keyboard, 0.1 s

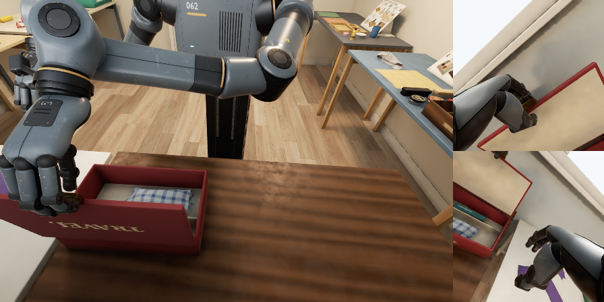R -451 332 508, 1 100 0, -24 0 -97, 64, tips 17 6 124, 27 87 125, 6 87 125, -16 87 121. L -233 267 186, -1 98 -19, 4 19 98, 24, tips 17 -28 123, 25 -67 124, 6 -69 124, -15 -69 121. Base. Camera 582, 2 69 73, 100 -3 0

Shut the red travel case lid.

L> r3 w18 k2 z5
